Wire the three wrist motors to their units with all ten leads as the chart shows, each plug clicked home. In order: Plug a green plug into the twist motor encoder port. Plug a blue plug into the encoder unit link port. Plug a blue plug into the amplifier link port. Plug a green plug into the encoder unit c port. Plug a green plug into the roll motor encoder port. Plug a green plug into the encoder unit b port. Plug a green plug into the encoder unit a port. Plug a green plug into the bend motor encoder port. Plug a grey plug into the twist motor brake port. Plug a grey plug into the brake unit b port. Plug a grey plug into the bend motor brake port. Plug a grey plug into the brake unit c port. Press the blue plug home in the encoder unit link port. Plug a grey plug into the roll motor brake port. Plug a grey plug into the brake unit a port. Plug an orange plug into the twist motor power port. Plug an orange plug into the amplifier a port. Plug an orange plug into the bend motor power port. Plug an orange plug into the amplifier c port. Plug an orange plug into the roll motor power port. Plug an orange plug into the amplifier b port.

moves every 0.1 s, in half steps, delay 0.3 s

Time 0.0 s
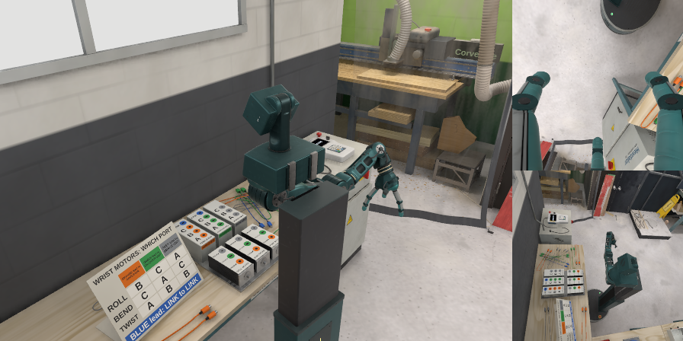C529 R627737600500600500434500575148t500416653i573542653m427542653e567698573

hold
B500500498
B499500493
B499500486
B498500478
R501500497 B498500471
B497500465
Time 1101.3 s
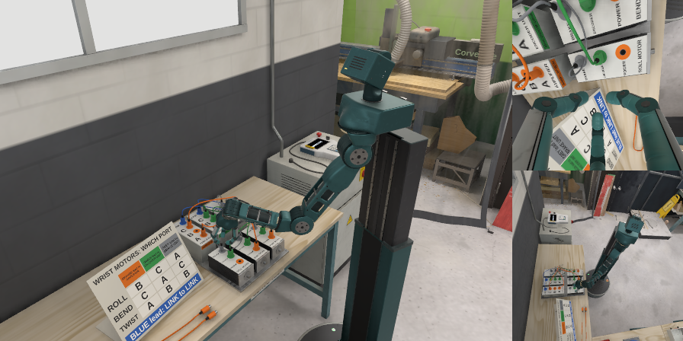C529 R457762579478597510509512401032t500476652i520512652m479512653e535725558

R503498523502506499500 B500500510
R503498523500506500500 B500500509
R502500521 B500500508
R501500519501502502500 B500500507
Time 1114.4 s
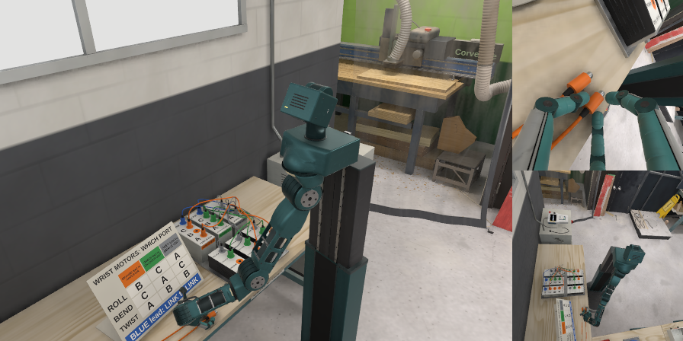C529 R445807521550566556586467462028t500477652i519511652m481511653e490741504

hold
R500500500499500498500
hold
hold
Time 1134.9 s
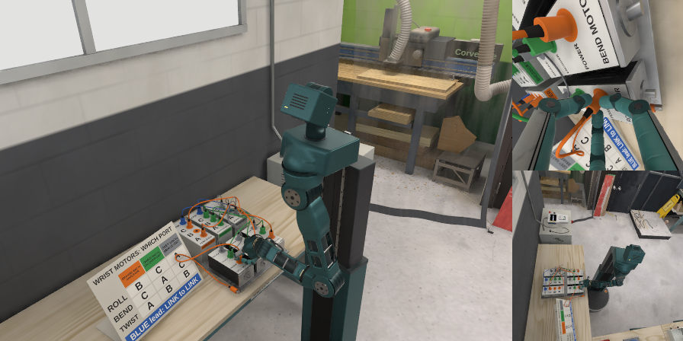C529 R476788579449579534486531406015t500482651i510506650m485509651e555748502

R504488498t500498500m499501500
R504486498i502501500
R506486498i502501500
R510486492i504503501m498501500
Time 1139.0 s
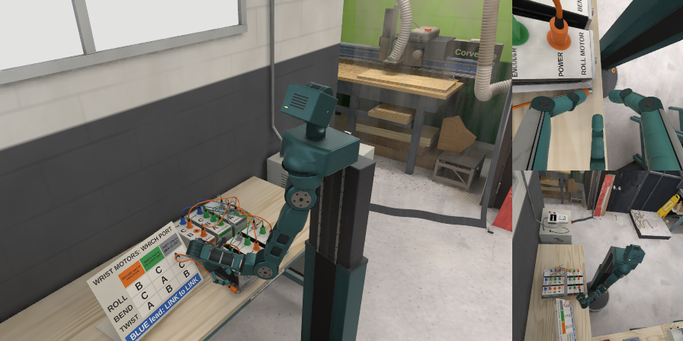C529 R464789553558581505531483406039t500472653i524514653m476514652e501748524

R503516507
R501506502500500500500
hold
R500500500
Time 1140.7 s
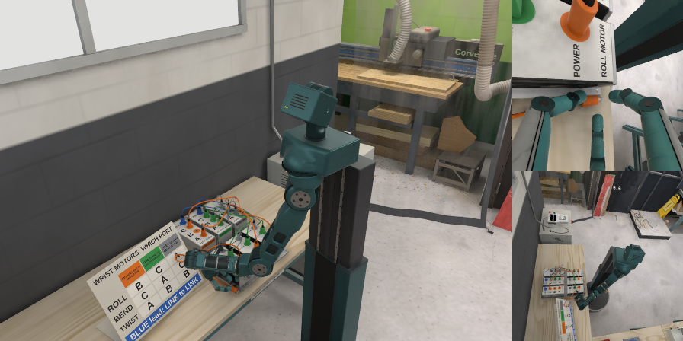C529 R465800556566575506534477409039t500472653i524514653m476514652e497746526

R500510500
R500508500
R500508500
R502510499
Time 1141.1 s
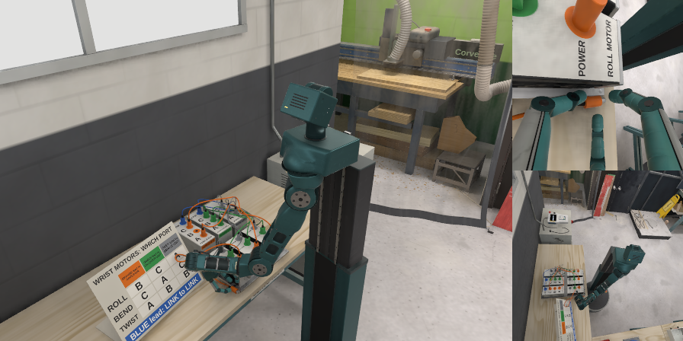C529 R465803557566575507535477409039t500472653i524514653m476514652e498746526

R502510499
R500510500
R500510500
R500510500
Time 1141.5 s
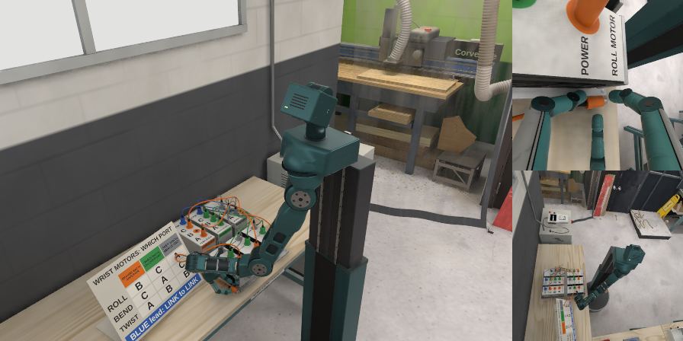C529 R465805557566575507535478409039t500472653i524514653m476514652e497746526

hold
R499498498
Rt500498500
R500500500
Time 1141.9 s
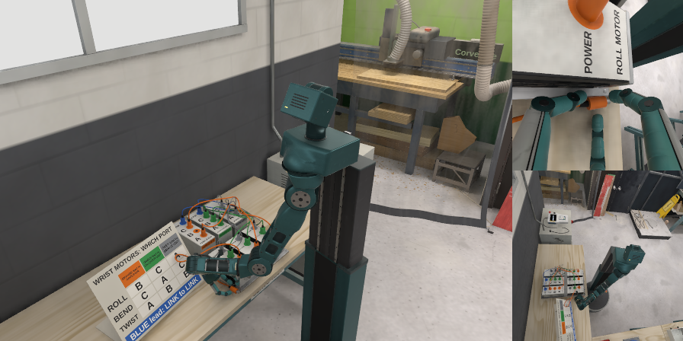C529 R465807557566575507535478409039t500473652i524514653m476514652e497746526

hold
hold
hold
R502498499502500504500
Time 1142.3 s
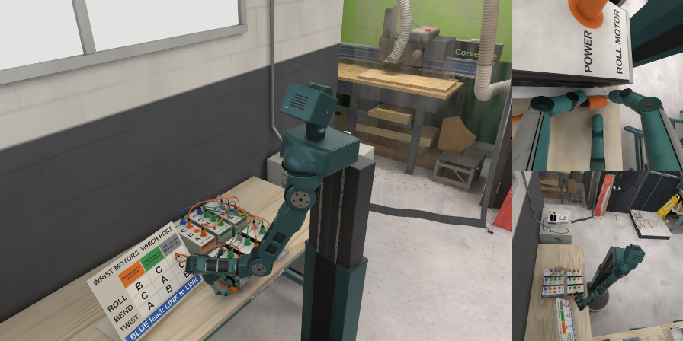C529 R465807557565575507535478409039t500472652i524514653m476514652e497746526

R501496497504500509500
R503496497506500515500
R504494498507500517500
R506496498507502517500
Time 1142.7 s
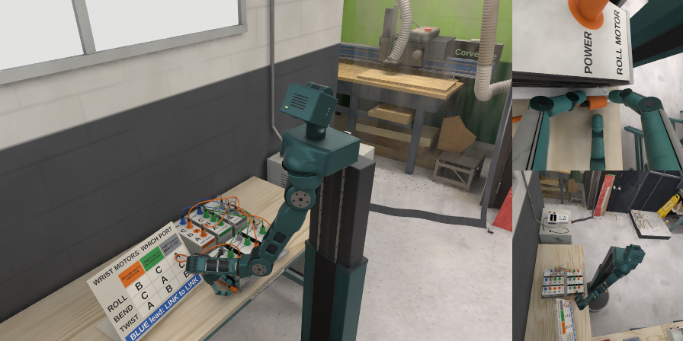C529 R465807557565576507535478409039t500472652i524514653m476514652e498746526

R506498498507502517500
R504500498507500517500
R503500497507500517500
R505502496506502515500
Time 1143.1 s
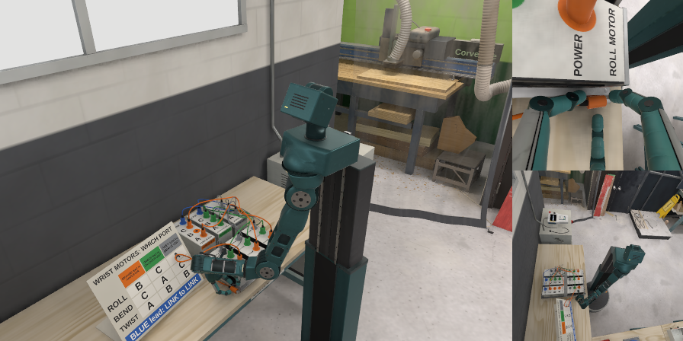C529 R465806556556583510537487408040t500471652i524514653m476514652e505749524

R506502498506502515500
R504502498506500515500
R504502498505500513500
R503504497505502511500
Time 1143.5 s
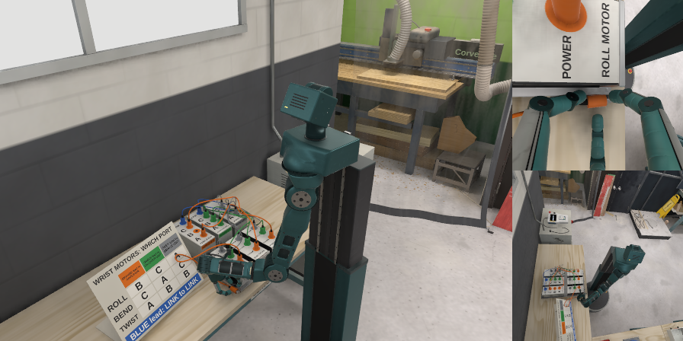C529 R466806556545588514537496407040t500471652i524514653m476514652e512751523

R501506497504502509500
R502508499504500509500
R502508499504500509500
hold
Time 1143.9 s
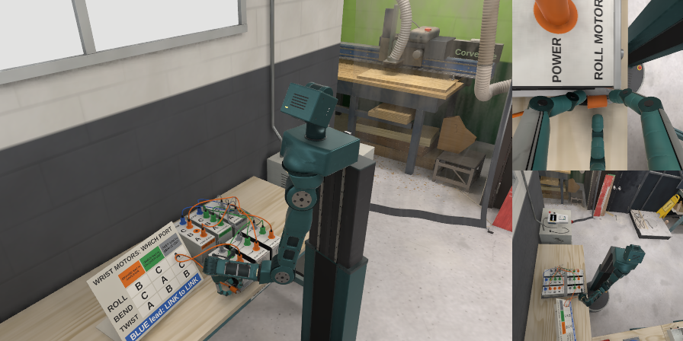C529 R466807555537591517536503407040t500471652i524514653m476514652e517752522

R502502499502500504500
hold
R500500500
hold
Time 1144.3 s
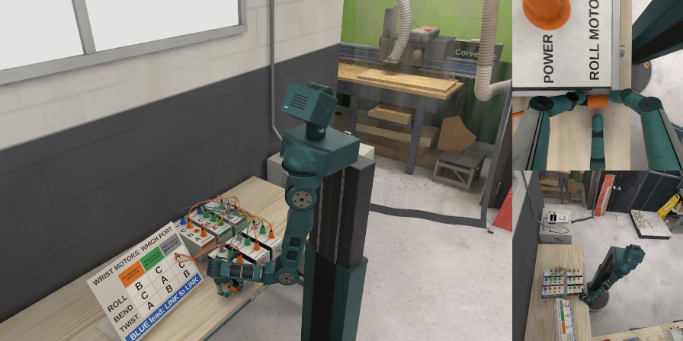C529 R466808555531593519536507407040t500471652i524514653m476514652e520753521

R500500500501500502500
R502500499502500506500
R502500499501500508500
R503500501502498510500
R501500502501498508500
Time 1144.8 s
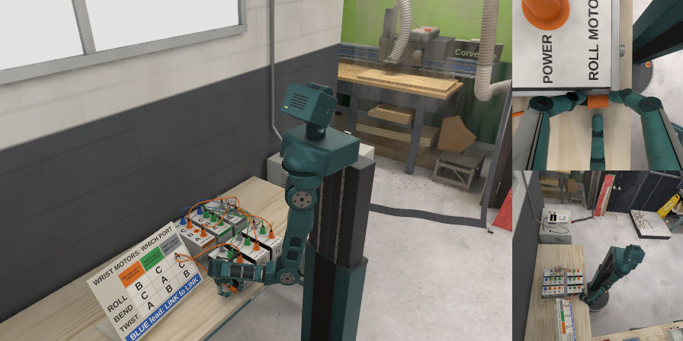C529 R466808555530593520536508407040t500471652i524514653m476514652e521753521

hold
hold
Rt500502500i497498499m502499500
Rt500507500i492495499m507496500
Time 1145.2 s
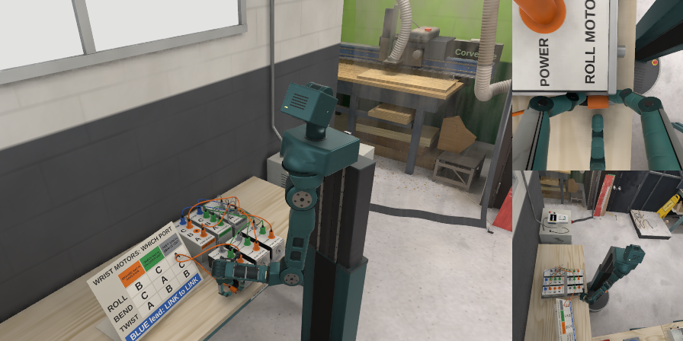C529 R467808555524595521536512408040t500471652i524514653m476514652e525753521

Rt500511500i490494500m510494500
Rt500501500i499499500m501499500
Rt500502499i496498498m504498498
Rt500506498i492495496m508495496
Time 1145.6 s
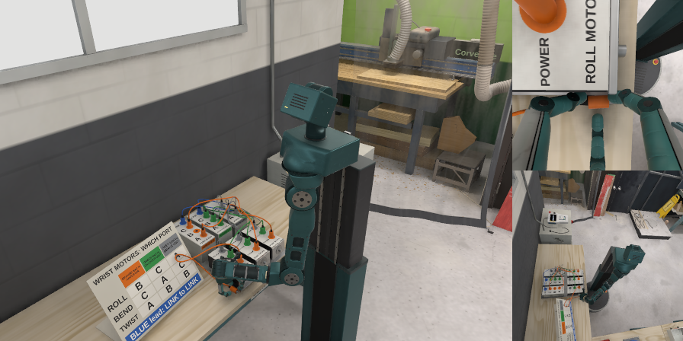C529 R466808555524595521536512407034t500474652i521512652m478513652e525753521

Rt500506498i493496497m507496497
Rt500505499i494497498m506497498
Rt500503499i494496498m506496498
hold
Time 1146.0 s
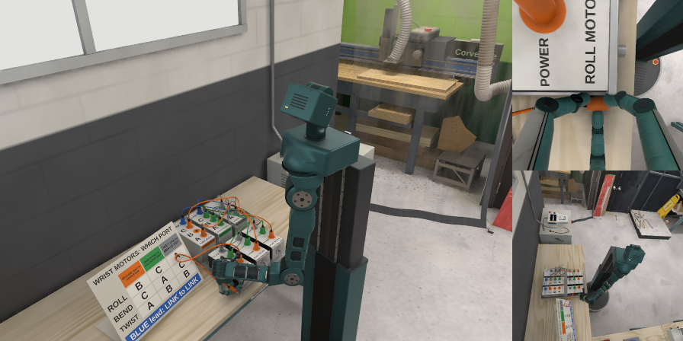C529 R466808555524595521536512407021t500480651i516509651m484509651e525753521

Ri494496497m507496497
Rt500503498i493496496m508496496
Rt500504498i492495495m509495495
Ri491495495
hold
Rt500501500i495497498m505497498
R498500496
R495500493
R493500494
